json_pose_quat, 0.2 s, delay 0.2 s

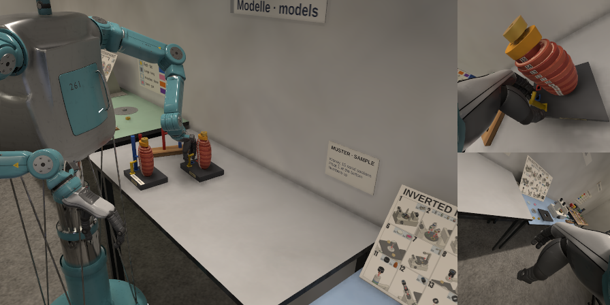R 367 -370 176, 1 0 -100, 100 0 1, 65, tips 15 7 125, 21 87 126, 4 87 125. L 327 347 61, 0 0 -100, -11 -99 0, 31, tips 15 -24 124, 21 -70 125, 4 -70 125. Base. Camera 851 -1048 750, -22 89 -41, 97 25 0
{"right": {"position": [0.367, -0.370, 0.176], "rotation": [0.004, 0.706, 0.708, 0.005], "gripper": 0.065, "thumb": [0.015, 0.007, 0.125], "index": [0.021, 0.087, 0.126], "middle": [0.004, 0.087, 0.125]}, "left": {"position": [0.327, 0.347, 0.061], "rotation": [0.000, 0.998, -0.056, 0.002], "gripper": 0.031, "thumb": [0.015, -0.024, 0.124], "index": [0.021, -0.070, 0.125], "middle": [0.004, -0.070, 0.125]}, "base": [0.000, 0.000, 0.000]}

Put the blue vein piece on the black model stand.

{"left": {"position": [0.327, 0.347, 0.070], "gripper": 0.037, "thumb": [0.015, -0.021, 0.124], "index": [0.021, -0.073, 0.125], "middle": [0.004, -0.074, 0.125]}}
